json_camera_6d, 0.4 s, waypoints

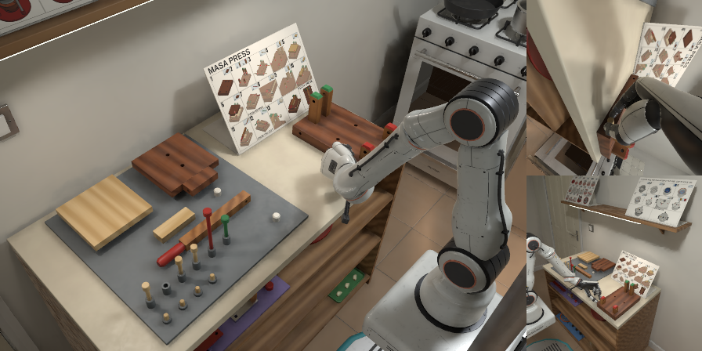R 284 -20 1495, 62 -4 78, -74 -37 57, 5, tips 24 48 176, 23 84 178, 10 64 88, -14 61 79, -31 60 72. Base. Camera 1070, 1 -71 -71
{"arm": {"position": [0.284, -0.020, 1.495], "rotation": [-0.269, 0.927, 0.262, -0.736, -0.373, 0.565], "gripper": 0.005, "thumb": [0.024, 0.048, 0.176], "index": [0.023, 0.084, 0.178], "middle": [0.010, 0.064, 0.088], "ring": [-0.014, 0.061, 0.079], "little": [-0.031, 0.060, 0.072]}, "base": [0.000, 0.000, 0.000]}

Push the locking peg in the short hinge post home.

{"arm": {"position": [0.287, -0.021, 1.497], "rotation": [-0.269, 0.927, 0.263, -0.736, -0.374, 0.565], "gripper": 0.025, "thumb": [0.021, 0.033, 0.177], "index": [0.021, 0.098, 0.178], "middle": [0.009, 0.062, 0.100], "ring": [-0.014, 0.057, 0.090], "little": [-0.030, 0.057, 0.080]}, "base": [0.000, 0.000, 0.000]}
